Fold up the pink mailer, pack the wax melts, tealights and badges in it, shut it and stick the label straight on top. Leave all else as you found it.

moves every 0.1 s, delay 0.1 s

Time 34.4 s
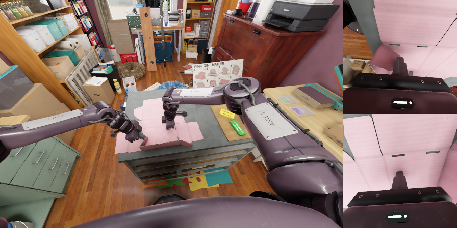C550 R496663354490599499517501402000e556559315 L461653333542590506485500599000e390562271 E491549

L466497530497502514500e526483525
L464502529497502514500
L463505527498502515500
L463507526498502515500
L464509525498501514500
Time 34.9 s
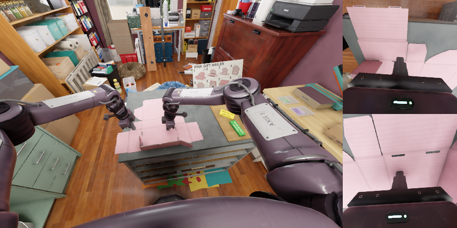C550 R496663353490599499517501401000e556559315 L441654349517599500488502599000e403555284 E491549

L470516521498501512500
L478521515498501509500
L488514508500501505500
L497505502
hold
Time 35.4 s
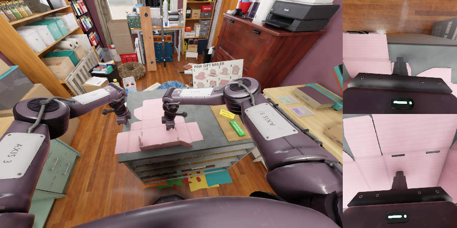C550 R495663353489599499517501401000e556559315 L428661357501600497490503599000e419560292 E491549

hold
L500500499
hold
L500501498
hold
hold
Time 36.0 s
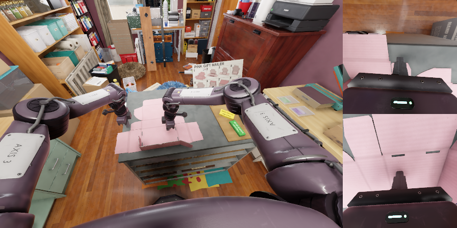C550 R495663353489599499517501401000e556559315 L428662357501600497490503599000e419560292 E491549

L500500499
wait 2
L501504498499499500500
L502508497
L503507497
L504504499
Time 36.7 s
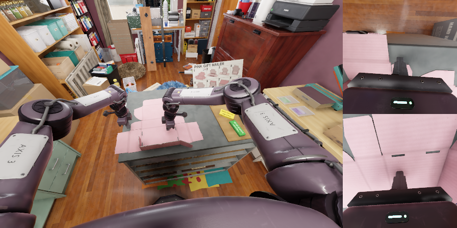C550 R495663353489599499517501401000e556559315 L429664357501600496489504599000e420561292 E491549

L507502500
L510501500501500501500
L508501500507500502500
L507501500514500502500
L507500500518499501500
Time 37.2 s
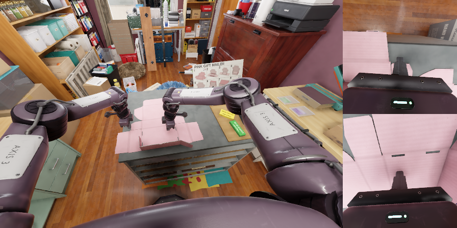C550 R496663353490599499517501401000e556559315 L430664357497600504488496599000e418561291 E491549

L507500500518497500500
L507500500512492498500
L507499500507489497500e492501495
L508494501503492497500
L509488501
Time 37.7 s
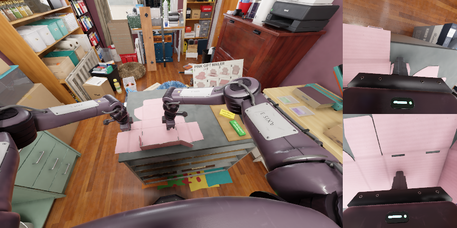C550 R496662354490599499517501401000e557558315 L431663357493596527475472593000e403558283 E491549

L512481502
L515477502
L522476503
L528479504
L534488505
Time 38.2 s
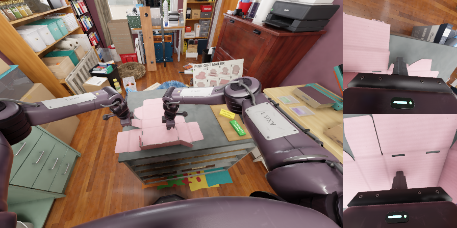C550 R496663354490600499517501401000e557558315 L436651358493596527474473592000e403554284 E491549

L533497505
L533500505
L532501505e524502513
L530507505e524504511
L527513505e524510510
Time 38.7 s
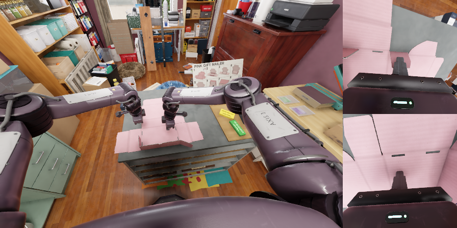C550 R495663353490599499517501401000e556558315 L453650361494596526474473593000e412554289 E491549

L520518503e521513508
L513520501
L506518501
L503514500
L500508499
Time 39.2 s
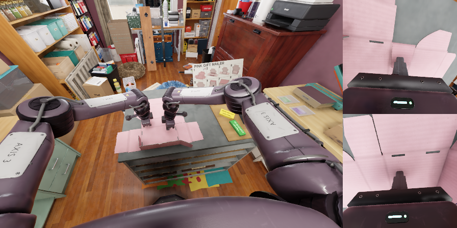C550 R495662353489599499517501401000e556558315 L461660363494596527474473593000e422559293 E491549

hold
hold
R514496491498500505500 L504489486501502496500
R529485486497500510500 L510478473502505492500
R540484484498500512500 L522483468503505490500
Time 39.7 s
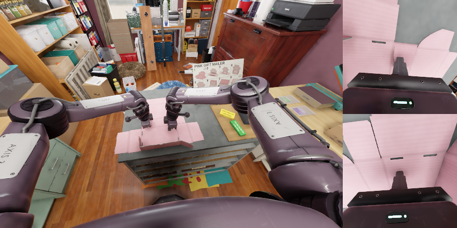C550 R500661350485599497517500401000e562558314 L463658358499596528475473593000e419559291 E491549

R547491480498500511500e562495483 L535496466503505490500e485502492
R549497480498500511500e557497479 L543508474503505491500
R548500481498499511500 L543514486502505492500
R547501481498499510500 L527516493501503495500
R544500477498500510500 L508513498
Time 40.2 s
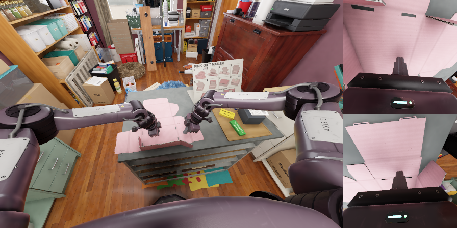C550 R525658342464593494518500402000e596555304 L482659347518593532479472594000e411561288 E491549

R534500466498500511500 L499511498
R522500455498500511500 L498509498500500499500
R511501451498500511500 L497509498
R500503454498500510500e520503471
R478504468498500506500e503503495
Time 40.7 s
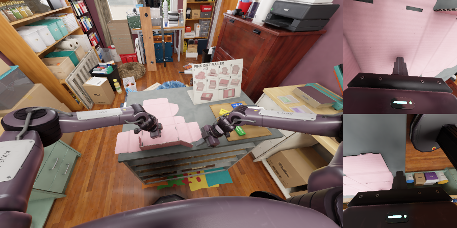C550 R539658321446584491518501402000e618558283 L482662348519592533479471593000e412564289 E491549

R461504484e488506518
R470504504
R489502521
R501499531
R504497533
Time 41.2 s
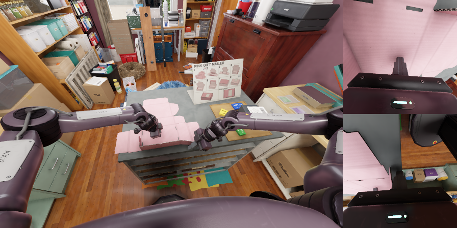C550 R528660320443582489518500402000e616559287 L483662347520592533479472593000e412564289 E491549

R498492533
R489488531
R479489527
R472492521
R468495512e478500518
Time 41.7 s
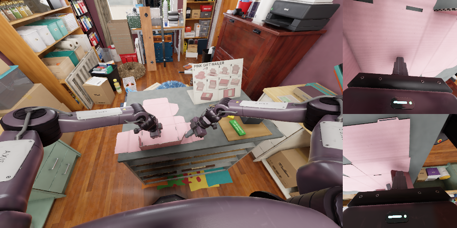C550 R522655337443582489518499402000e607559296 L482662347519593533479471593000e412564289 E491549

R467498504e479500516
R469502496
R473506489
R477507484
R482508480
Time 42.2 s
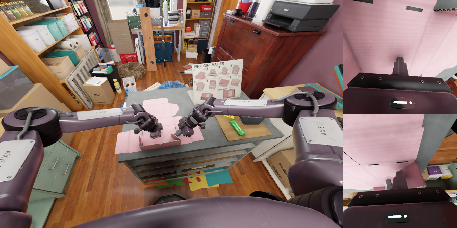C550 R506657336443582489518500402000e598561303 L483662347519592533479471593000e412565289 E491549

R489508479
R495507481
R498504489
R500500499500499499500
R505492514501498494500
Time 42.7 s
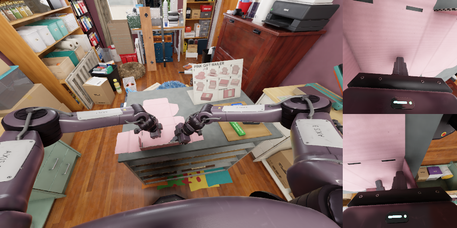C550 R502660328443582490518500402000e598564303 L483662347519592533479471593000e412565289 E491549

R512483531502499489500
R516480539502499487500e479476515
R518484539502498486500
R520491540502498485500
R522498540502498485500
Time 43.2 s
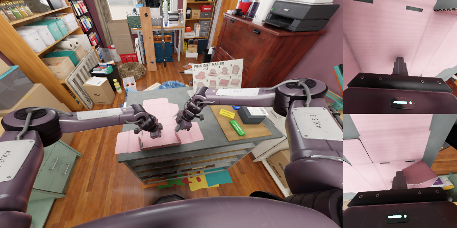C550 R511652348465593492521499402000e586553310 L483662347519592533479471593000e412564289 E491549

R523503539502498486500
R525506538502498486500
R527507536502498486500
R526509536503498486500
R521516530503499488500e459520505
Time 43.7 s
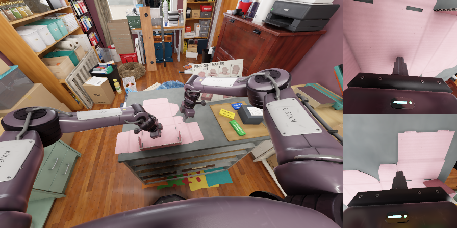C550 R524655367489599494524497403000e571551314 L483662347519592533479471593000e412564289 E491549

R515521522502499491500e462530501
R508515511501499495500
hold
hold
hold
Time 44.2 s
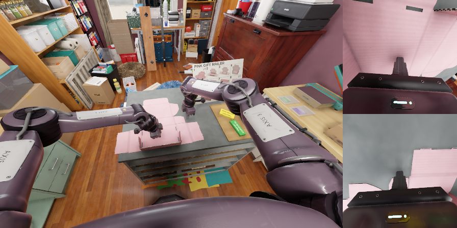C550 R529661376500600496525496403000e556560315 L483662347520592533479472593000e412564288 E491549

hold
R500501499
R499503498500500499500
R498506496
R497507496501500499500
R497506497
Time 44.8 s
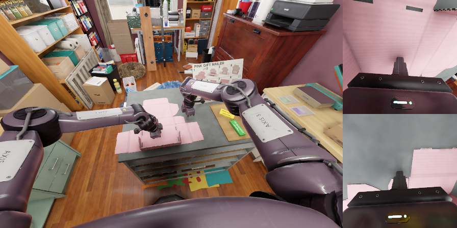C550 R529662375501600496525496403000e556560315 L483662347520592533479471593000e412564288 E491549

R495504497
R492502497
R491503496503499501500
R494502497510499502500
R494501498516500504500
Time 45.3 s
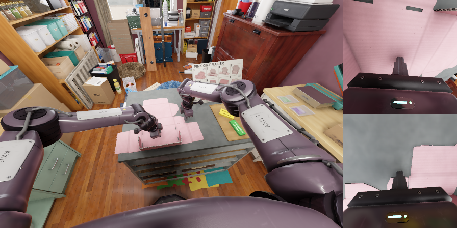C550 R527663375502600500525499403000e557560315 L483662347519592533479471593000e412564289 E491549

R494501498517502505500
R494501498514506506500
R494501498508511506500
R493498498503510505500
R492493498500505503500
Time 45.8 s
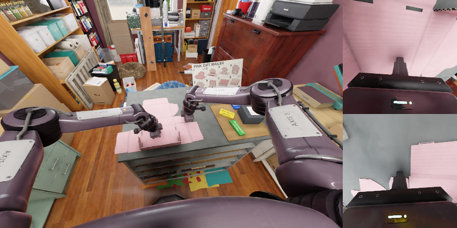C550 R526663375497596527514527405000e576558313 L482662348519593533479471593000e412564289 E491549

R490485498
R488479497
R483476496
R476477495
R470483494
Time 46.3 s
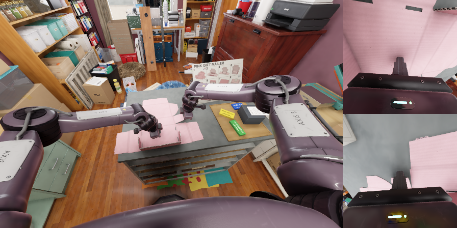C550 R524654374497596528508528404000e577554312 L482662347519593533479471593000e412564289 E491549

R467492493
R466499493
R466502493e474502505
R468504494e472504504
R471510495e474508502
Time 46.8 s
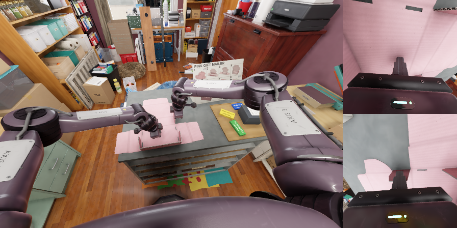C550 R508650371496596527509527404000e568553315 L483662347519593533479471593000e412564289 E491549

R477516496
R484519497
R491520498
R496517499
R499511499
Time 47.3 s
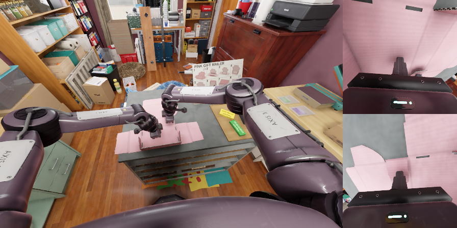C550 R497659369496596527509527404000e557559315 L483662347519592533478471593000e413564289 E491549

R501505500
R503497500499509501540
R506486501496524503500
R506476502494535504500
R505472502493538504500
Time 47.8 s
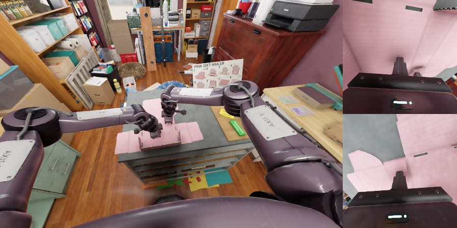C550 R497658369498597525491525404000e556561315 L483662347519592533479471593000e413564289 E491549

R503472502493538504500e483493500
R502472503494537504500e482491500
R503475504494537504500e480488500
R508482505493538504500e479485499
R514489508493538504500e482487499
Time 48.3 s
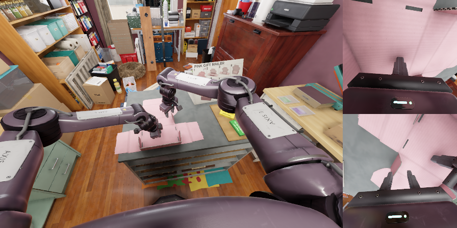C550 R499643371503599512427510433040e549556315 L483662347519592533479471593000e413564289 E491549

R520497510493538504500e487494498 Le505503500
R518500509495529504500e491499499
R510500504498513502500e495501499
hold
hold
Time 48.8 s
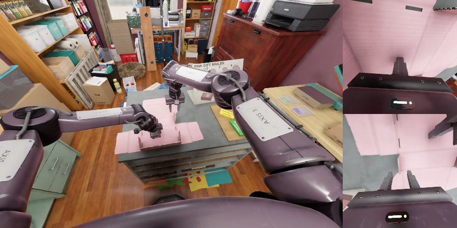C550 R506641375500600500402500482040e544552314 L483662347519593533479471593000e412564289 E491549

hold
hold
hold
R501501498
hold
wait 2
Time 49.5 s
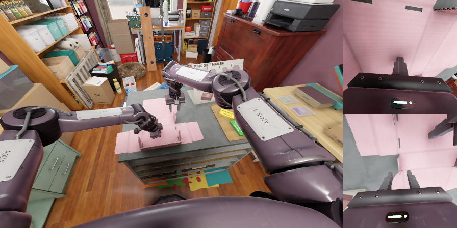C550 R506641375500600500402500482040e545552314 L483662347519592533479471593000e413564289 E491549

R501514499
R500528499500500500493
R499530499
R500523499
R501512498501500500504
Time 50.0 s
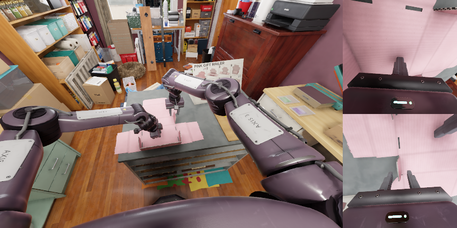C550 R506651375500600500402500482039e541558313 L483662347519592533479471593000e413564289 E491549

R501503498500500500493
hold
hold
R501500498500500500504
R501500498500500500493
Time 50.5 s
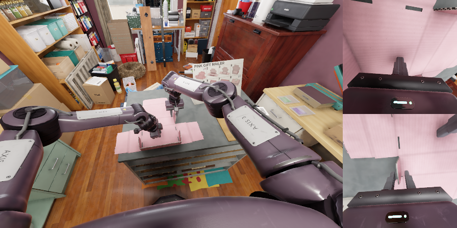C550 R506653375500600500402500481026e540561313 L483662347519592533479471593000e413564289 E491549

hold
hold
hold
R501500498500500500493
hold
R501500499500500500496
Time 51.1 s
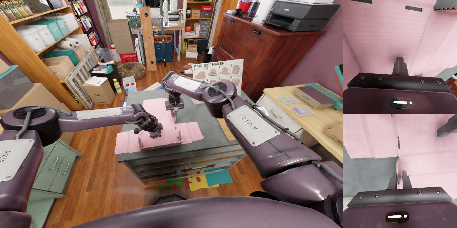C550 R506653375500600500402500481013e540561313 L483662347519592533479471593000e413564289 E491549

hold
R501499498500500501497
hold
R502499497
R503496493501500499500
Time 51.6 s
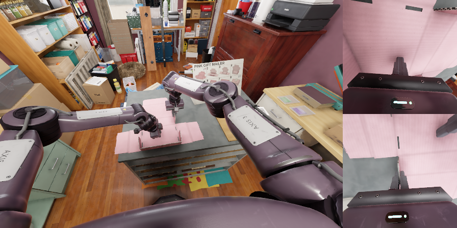C550 R506653375499600500402499481003e541561313 L483662347519592533479471593000e413564289 E491549

R504493488502500500497
R505491482503500500500
R505490477503500500500
R505492473502499501504
R504495470501498501500
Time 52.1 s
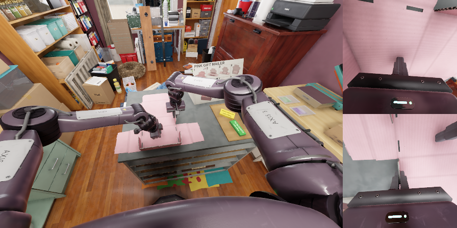C550 R507651369499600508401501483003e557556315 L483662346520593532479472594000e412564288 E491549

R502499469501498500500e521496498
R502504470501497500500e516499499
R502510472501497500500e514503498
R502514474500498500500
R502517478500499501500
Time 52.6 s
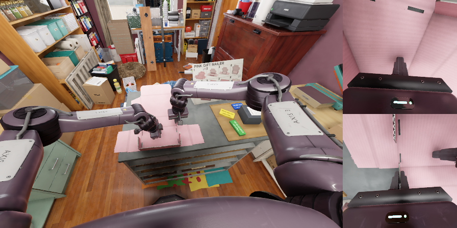C550 R510650358498599516402501483003e571554314 L483662346520593532479472594000e412564289 E491549

R501519482500498500500
R501523486
R500526490
R500524495498499500500
R499520500
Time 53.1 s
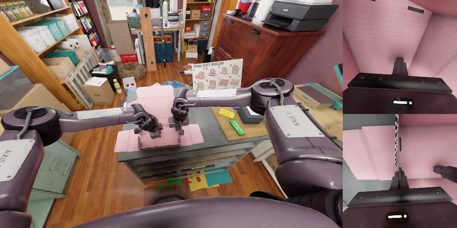C550 R511658351497598518402500482004e575558314 L483662348520593532479472594000e412564290 E491549

R499516501496499499500
R499511501493499499500 L496505500499500501500
R499508501492499498500 L493485494497500503500
R499507501493500498500 L490461486494500506500
R500507499495500499500 L489450475494499506500e492467499
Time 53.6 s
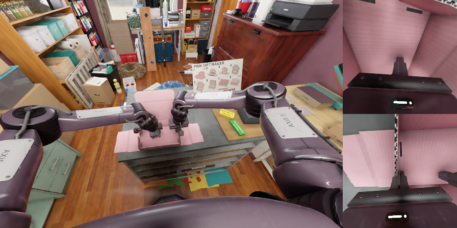C550 R511662350498599511402500481003e572561314 L481659346518594530479473594000e412562289 E491549

Re493502501 L487455463493499507500
L486466454493499507500
L487476449493499507500
L489488445492500507500e495487496
L491500446493500507500e500485499
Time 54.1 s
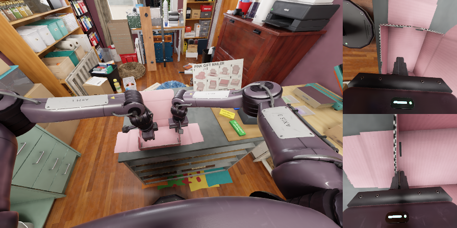C550 R511663350498600508402500482003e571561314 L476639325506598519480482596000e407549286 E491549

L492520459494499506500e504500503
L493533478496499504500e506515505
L494525502498500502500e505511504
R501507498499500499500 L495510518
L496502520
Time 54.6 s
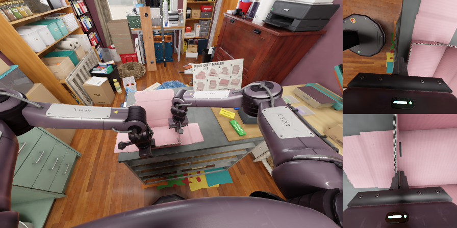C550 R511662350498600508402500482003e571561314 L472648309498599510481489598000e408549287 E491549

L497500514
L499499505
L500499497
L500500493
L496500491500498500500
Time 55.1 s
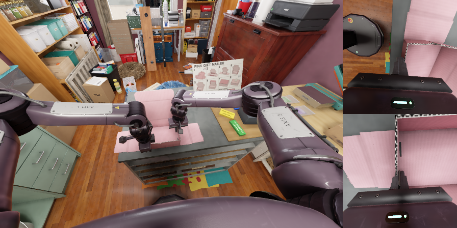C550 R511663350498600508402500482003e571561314 L470648314498599510481489598000e408549287 E491549

L477498484499488499500
L456497480498478497500
L446498487497473495500
L445499498496470494500e461501460
L450501509494468492500e467501462
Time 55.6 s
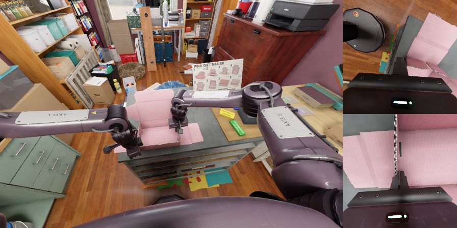C550 R511662350498600508402500482003e571561314 L451647307500600506448495585000e389550270 E491549

L455502517493466489500e477505468
L457503520493465488500
L457504521494465488500
L458504521494465488500
L459506521494465488500
